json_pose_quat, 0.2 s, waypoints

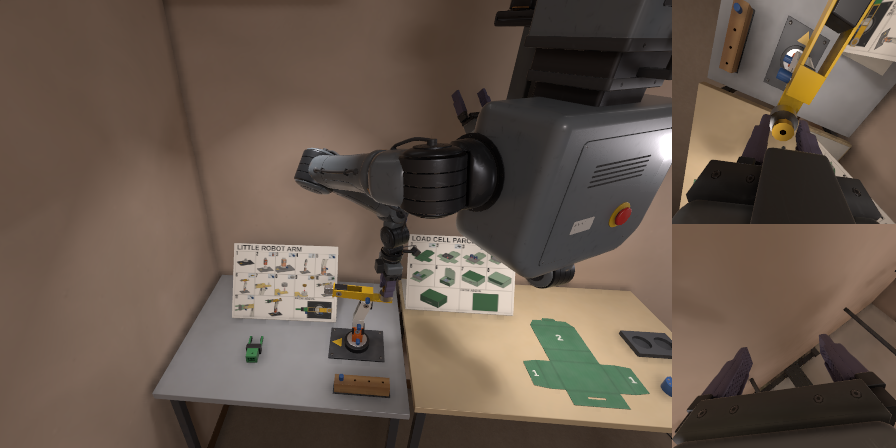R 502 -247 840, 68 0 73, 0 100 0, 94. L 358 89 277, 2 3 -100, 97 -24 1, 38. Base. Camera -361 591 1017, 79 -35 -50, -40 -92 1
{"right": {"position": [0.502, -0.247, 0.840], "rotation": [0.930, 0.002, 0.366, 0.000], "gripper": 0.094}, "left": {"position": [0.358, 0.089, 0.277], "rotation": [0.005, -0.786, -0.617, -0.017], "gripper": 0.038}, "base": [0.000, 0.000, 0.000]}

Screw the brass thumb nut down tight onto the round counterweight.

{"right": {"position": [0.502, -0.247, 0.841]}, "left": {"rotation": [-0.001, -0.610, -0.792, -0.018]}}
